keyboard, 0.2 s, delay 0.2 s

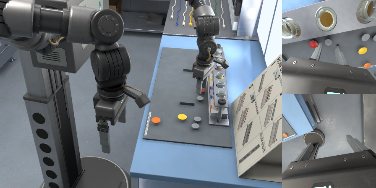R -69 597 671, 0 100 0, -28 0 -96, 110. L 259 837 1227, 0 100 0, -55 0 -84, 42. Base. Camera 915, 0 58 82, 100 0 0

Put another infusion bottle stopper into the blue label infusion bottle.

L> f6
